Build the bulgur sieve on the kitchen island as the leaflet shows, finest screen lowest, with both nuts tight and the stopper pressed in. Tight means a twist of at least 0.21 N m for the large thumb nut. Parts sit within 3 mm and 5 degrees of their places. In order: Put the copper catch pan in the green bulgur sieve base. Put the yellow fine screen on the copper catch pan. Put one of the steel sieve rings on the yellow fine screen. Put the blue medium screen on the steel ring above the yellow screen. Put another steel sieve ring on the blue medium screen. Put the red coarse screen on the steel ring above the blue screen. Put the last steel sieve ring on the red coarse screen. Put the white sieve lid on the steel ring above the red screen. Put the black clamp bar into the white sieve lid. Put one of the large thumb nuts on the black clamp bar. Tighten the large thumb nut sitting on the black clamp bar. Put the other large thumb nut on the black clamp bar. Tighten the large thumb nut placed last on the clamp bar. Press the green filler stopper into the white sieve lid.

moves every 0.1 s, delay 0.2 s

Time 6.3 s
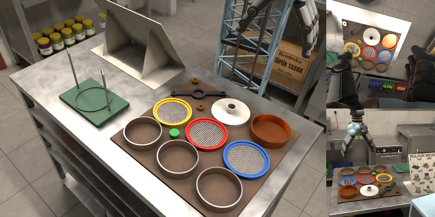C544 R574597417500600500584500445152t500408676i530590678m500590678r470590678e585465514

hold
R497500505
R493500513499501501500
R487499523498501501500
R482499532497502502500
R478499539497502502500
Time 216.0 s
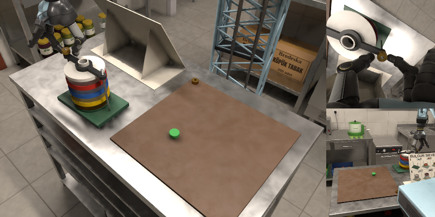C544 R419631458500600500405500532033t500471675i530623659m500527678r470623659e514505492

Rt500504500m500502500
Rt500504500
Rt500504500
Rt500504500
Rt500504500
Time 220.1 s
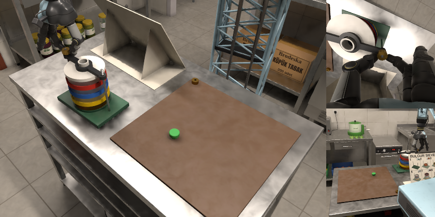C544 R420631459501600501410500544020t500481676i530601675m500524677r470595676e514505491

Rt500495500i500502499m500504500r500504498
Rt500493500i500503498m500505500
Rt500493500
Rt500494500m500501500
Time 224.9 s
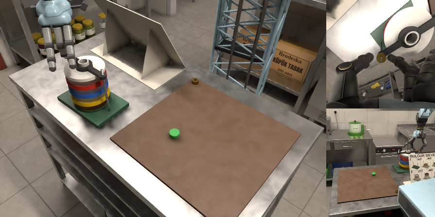C544 R418630458501600502520502402038t500468676i530625657m500530678r470622659e500502512

hold
R500500501500500500500
hold
hold
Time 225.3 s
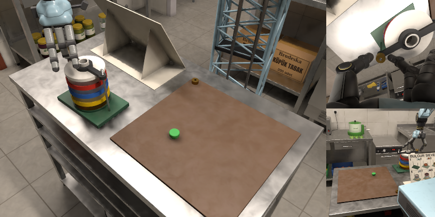C544 R418630457501600502525502403038t500468676i530625657m500530678r470622659e500502512

R500500500
Rt500502500m500501500r500503497
R499499500500503500500t500501500m500498500
R499499499499506500500t500504499i500498502m500494499r500501499e502500496
R498499498499507500500t500501500i500499500m500499500r500503497
R499499498499507500500t500502500m500498500
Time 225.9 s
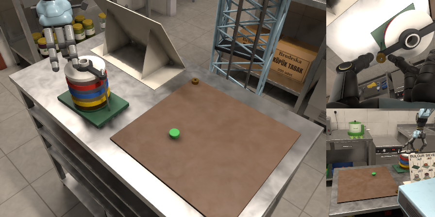C544 R418630458501600502524502403038t500469676i530625657m500530678r470621660e500502512

R499499499t500503500i500500499m500497500r500503497
Rt500501500i500504497m500500501r500504496
Rt500501500m500498500
Rt500499500m500501500
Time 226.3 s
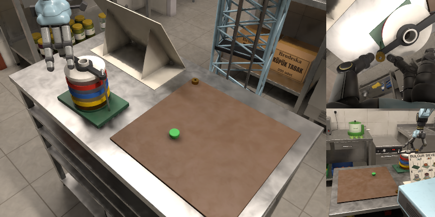C544 R417630457501600501515500401032t500471676i530620661m500527677r470620661e501502511

Ri500505496
Rt500503500i500503497m500497500
Rt500504500m500496500
hold
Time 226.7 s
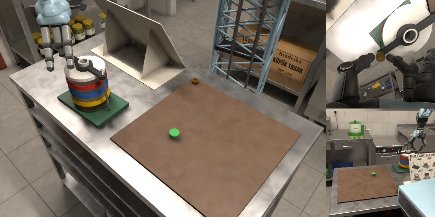C544 R417630457501600501515500401031t500472675i530623659m500526678r470620661e501502511

Rt500504500m500496500
Rt500499500m500496500
Rt500501500m500499500
Rt500504499i500497503m500494498r500503497
Rt500508497i500493506m500489496r500499500
Rt500510497i500493506m500487495r500496504
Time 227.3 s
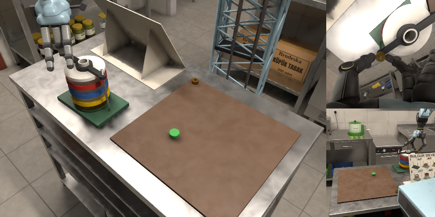C544 R417630457501600500515500401025t500474676i530625657m500522678r470620661e501502511

Ri500492506r500494504
R500499500i500492506m500487495r500495504
Rt500509497i500492506r500493505
Ri500492505r500492505
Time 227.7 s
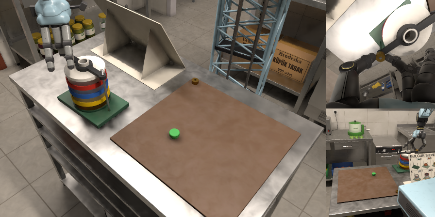C544 R417630457501600501515500401022t500476675i530618663m500521677r470614666e501502511

Ri500492505r500495503
Ri500492505r500497502
Ri500492505r500496502
Ri500492504r500496502
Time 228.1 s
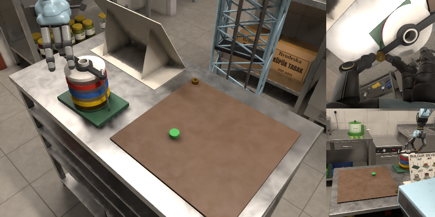C544 R417630457501600501515500401022t500476675i530608670m500521677r470605672e501502511

Rr500498501
R500498500i500496502r500497501
Ri500496502
hold
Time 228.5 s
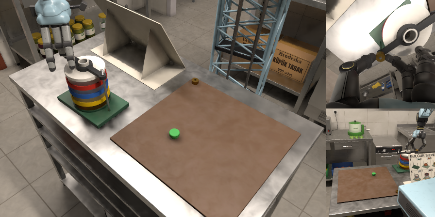C544 R417630457501600501515500401022t500476675i530597675m500521677r470601674e501502511

Rr500496502
hold
R500499500500502501500
R500499500500509501500
R500499500500517500500
R500499500500524500500
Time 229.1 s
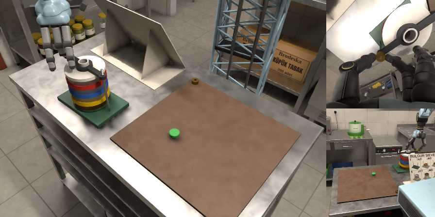C544 R417630457501600500514500401022t500476675i530595677m500521677r470596676e501502511

R500500500500528500500
R500500499500530500500
R500500500500530500500
R500500500500530500500
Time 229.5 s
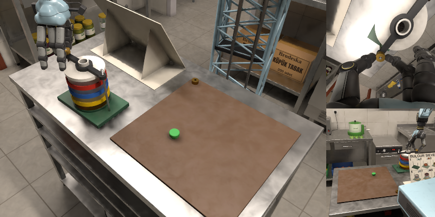C544 R417630457501600500480500402022t500476675i530595677m500521677r470596676e503502508

R501500499500530500500
R500501499501530500500
R500501499501530500500
R500501499500530500500
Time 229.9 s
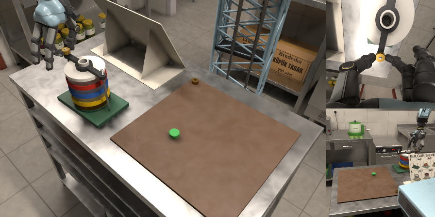C544 R417630457501600500441500419022t500476675i530595677m500521677r470596676e505503505

R500501499500530500500
R500501500500530500500
R500502499500530500500
R501502499500530501500
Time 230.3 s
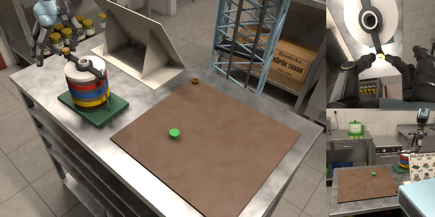C544 R417630457501600500413501450022t500476675i530595677m500520677r470596676e507504501

R500501499500530500500
R500501499501530500500
R500501499501530500500
R500501499500530500500
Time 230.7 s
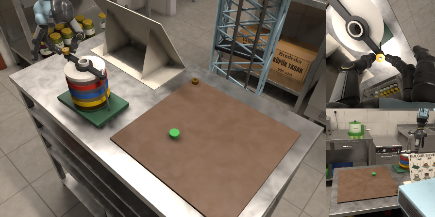C544 R417630457501600500400501490022t500476675i530595677m500520677r470596676e510504497

R500501499500530500500
R500501499500530500500
R500501498500530501500
R500501499500530501500
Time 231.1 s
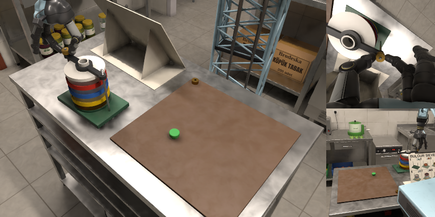C544 R417630457501600500405501532022t500476675i530595677m500520677r470596676e512506493

R500501499500530500500
R500502499500530500500
R499502499501530500500
R499501499501530500500
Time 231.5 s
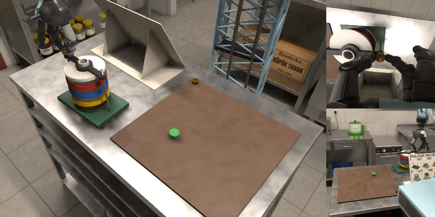C544 R418630457501600500427501568022t500476675i530595677m500521677r470596676e514507490

R499501499500530500500
R499501499500530500500
R499502499500530500500
R499502499501530500500
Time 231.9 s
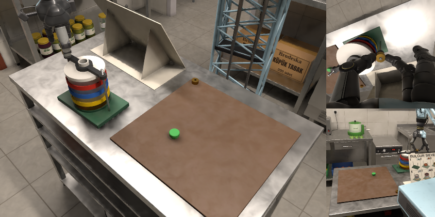C544 R418630457500600500461500592022t500476675i530595677m500521677r470596676e516509486

R499501499500530500500
R499501499500530500500
R499501500500530500500
R499501500501530501500
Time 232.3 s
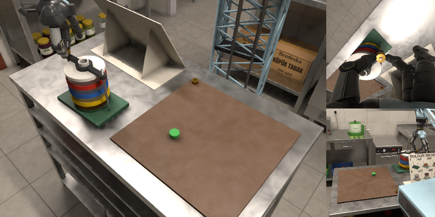C544 R418630457501600500502500600022t500477675i530595677m500522677r470596676e518512483

R499502500501530501500
R499502500500530500500
R499501500500530500500
R499501500500530500500
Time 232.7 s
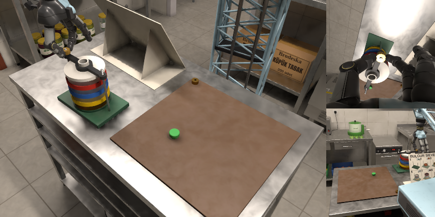C544 R418630457500600500543500590022t500477675i530595677m500522677r470596676e520514479

R499501500500525500500
R499502500500519500500
R499502501500511500500
R500501500500505500500
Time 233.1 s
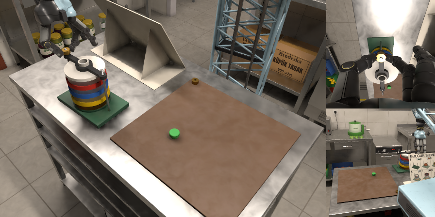C544 R417630457500600500573500568022t500478675i530595677m500522677r470596676e522516477

hold
hold
R500500500500500500500t500505499m500491498r500499500
Rt500501500m500498500r500499500
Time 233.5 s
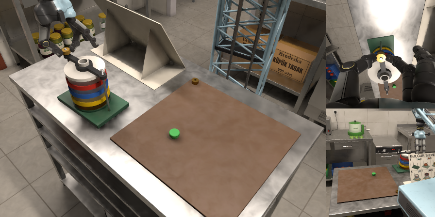C544 R417630457500600500578500562022t500478675i530595677m500522677r470596676e522517476

Rt500499500m500501500r500501500
Rr500501500
Rt500499499m500500499
Rt500499500m500501500
Rt500497500m500502500
Rt500498500
hold
Rt500498500i500515492r500514492
R500500501500496500500t500497500i500520488r500521487
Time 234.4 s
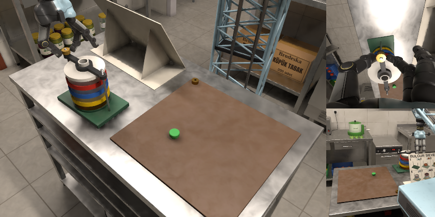C544 R417630457500600500579500562029t500474675i530595677m500526678r470596676e522517476

R500500501500484500500t500497501i500521487r500520487
R500500501500472500500i500516489r500514489
R499500500500462500500i500511491r500510492
R500500500500456500500i500507494
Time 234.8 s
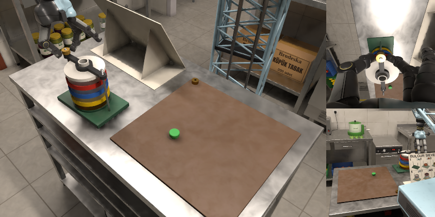C544 R417630457500600500569500572031t500472675i530615665m500526678r470616664e522516477

R500500500500452500500m500501500r500504497
R501499500500451500500r500501499
R500500501500451500500
R500500500499451500500
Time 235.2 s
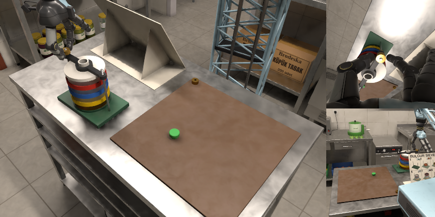C544 R417630457500600500515500599033t500471676i530624658m500527678r470624657e519513481

R499500500499451500500
R500499500500451499500e492493513
R501500500500451499500
R503500503500450499500
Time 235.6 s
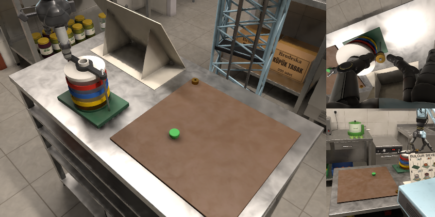C544 R417630456500600500448500586034t500470676i530624657m500527678r470624657e515508487

R504500504500450500500
R503500505500450500500
R503501504500450499500
R500501502500450499500
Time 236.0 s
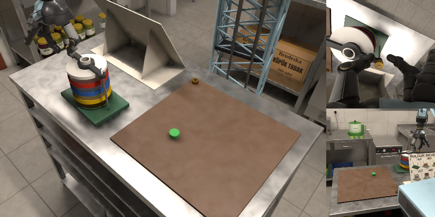C544 R417630456500600500406500534032t500472676i530624657m500527678r470624657e512506493

R500501500500450499500
R500501501500450500500t500499500
R499501504500449500500
R496501505500449500500
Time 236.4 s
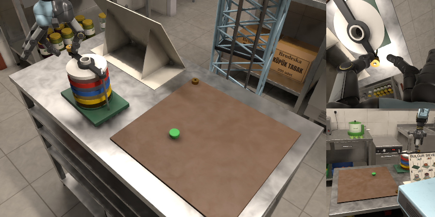C544 R418630456501600500406501465034t500470676i530624657m500527678r470624657e508504499

R494501505500448500500t500505499
R492501506499448501500t500509499e489499517
R492501503499447501500t500513498
R496500498499452500500t500515497
